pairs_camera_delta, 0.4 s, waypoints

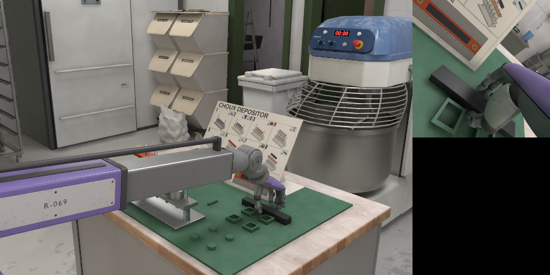R 194 224 1373, 0 95 30, 74 -20 64, 44, tips 15 18 122, 21 77 123, 4 77 123, -13 77 119, -27 79 107. Base. Camera 1550, 0 -95 -30

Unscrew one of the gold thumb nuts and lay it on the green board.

position x=+0 y=-40 z=-13 thumb thumb_x=+0 thumb_y=+0 thumb_z=+0 index index_x=+0 index_y=+0 index_z=+0 middle middle_x=+0 middle_y=+0 middle_z=+0 ring ring_x=+0 ring_y=-1 ring_z=+0 little little_x=+0 little_y=+0 little_z=+0 | base forward=+0 left=+0 turn_left=+0.0
